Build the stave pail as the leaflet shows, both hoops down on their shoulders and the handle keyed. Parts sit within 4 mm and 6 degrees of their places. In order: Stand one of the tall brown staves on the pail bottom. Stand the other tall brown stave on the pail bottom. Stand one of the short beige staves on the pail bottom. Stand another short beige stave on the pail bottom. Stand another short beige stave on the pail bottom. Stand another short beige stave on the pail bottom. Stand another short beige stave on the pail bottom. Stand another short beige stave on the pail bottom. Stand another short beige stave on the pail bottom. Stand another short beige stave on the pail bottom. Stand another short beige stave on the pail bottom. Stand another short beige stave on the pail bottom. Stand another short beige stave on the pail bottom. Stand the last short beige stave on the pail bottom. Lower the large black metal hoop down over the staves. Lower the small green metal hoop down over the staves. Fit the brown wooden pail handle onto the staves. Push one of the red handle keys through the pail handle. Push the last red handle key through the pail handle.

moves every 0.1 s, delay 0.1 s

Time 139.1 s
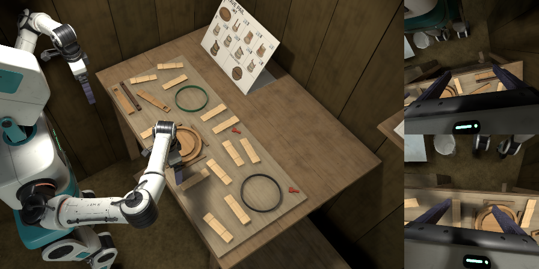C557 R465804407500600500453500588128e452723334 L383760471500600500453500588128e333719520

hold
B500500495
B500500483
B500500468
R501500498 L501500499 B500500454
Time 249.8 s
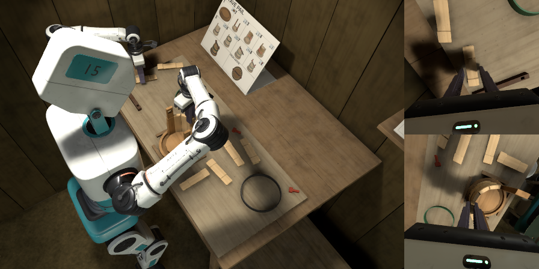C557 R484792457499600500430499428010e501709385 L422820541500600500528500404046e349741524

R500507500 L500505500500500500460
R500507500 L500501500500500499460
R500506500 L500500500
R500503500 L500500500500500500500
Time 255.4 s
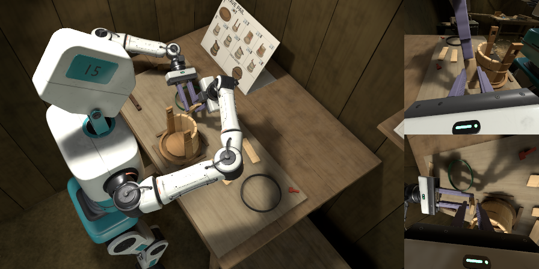C557 R489785471462586534531546417029e515732373 L485796474531546417413479456032e391749529

R500500499500500500470
hold
hold
hold
hold
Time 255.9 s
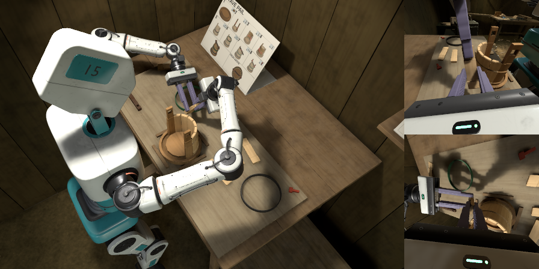C557 R489785471462586534531546417010e515732373 L485796474531546417413479456032e391749529

hold
L500500500500500500516
hold
hold
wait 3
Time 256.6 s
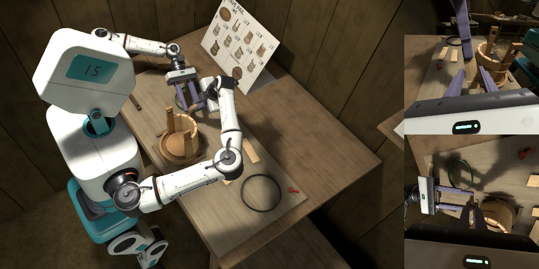C557 R489785471462586534531546417010e515732373 L485796474531546417413479456048e391749529

R500500500
L498497506
L495493513
L492493522502499504500
R499500501500500499500 L489496528504497508500
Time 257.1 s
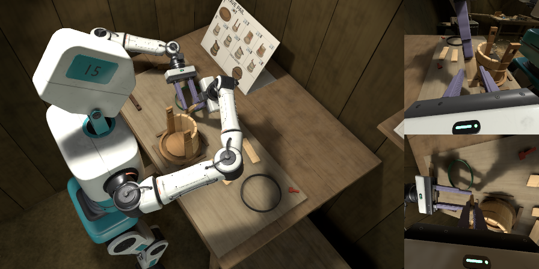C557 R489785471462586534531546417010e515732373 L484794478531547417413479456048e389747529

R494500502500497496500 L488502531506495512500
R488499505499494493500 L488507532507493514503
R478498508497491491500 L488509532508492514500
R469498510496490489500 L488509532508492514500e499487500
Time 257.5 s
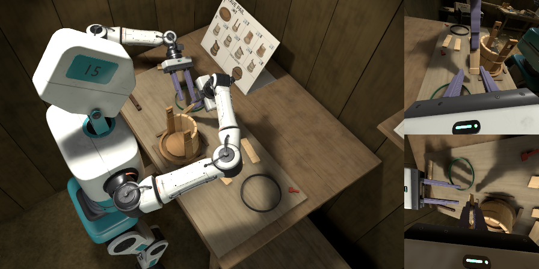C557 R485785472467589530539542418010e512729379 L479795492528560425422468446048e386743529

R465497508497489488500 L488509532508492514500e499485499
R464497504497488489500 L488509532509492513494
R464497499496488490500 L488509533509491513500
R464496495495488490500 L488509533509490512500
